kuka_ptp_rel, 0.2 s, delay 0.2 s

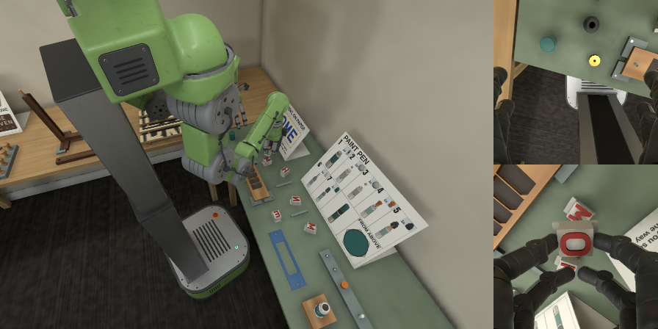R joints -24 -8 30 86 126 139 119, 426 -48 123, 0 -1 -100, 86 51 0, 28, tips 18 -22 147, 18 23 147, -18 9 144, -18 -9 144. L joints -7 -52 79 84 123 144 -140, 352 163 206, 0 0 -100, 0 -100 0, 126, tips 18 74 147, 18 -74 147, -18 -74 147, -18 74 147. Torso joints 783. Base. Camera -75 -590 920, 35 52 -78, 82 -57 -1

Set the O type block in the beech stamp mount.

R: PTP_REL {A1 -1.12, A2 0.66, A3 -1.79, A4 0.27, A5 0.27, A6 -0.84, A7 9.43}
R: GRIP(14.3)
R: SET_thumb({thumb_x 0.0, thumb_y -1.3, thumb_z 0.3})
R: SET_index({index_x 0.0, index_y 2.2, index_z 0.2})
R: SET_middle({middle_x 0.0, middle_y 1.2, middle_z 0.0})
R: SET_ring({ring_x 0.0, ring_y -2.2, ring_z 0.1})
L: PTP_REL {A1 0.02, A2 0.09, A3 0.00, A4 -0.11, A5 0.00, A6 0.00, A7 -0.02}
